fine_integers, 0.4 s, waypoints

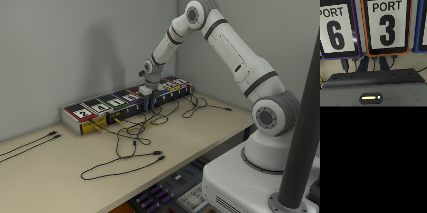R 700 -26 29, 18 1 -98, 3 -100 0, 28. Base. Camera -250 708 600, 69 -58 -43, -65 -76 0
70008,-2565,2934,-31251,-500,-2807,2796,0,0,0

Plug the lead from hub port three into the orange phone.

69627,-2525,5541,-31249,-497,-2804,1896,3,1,0
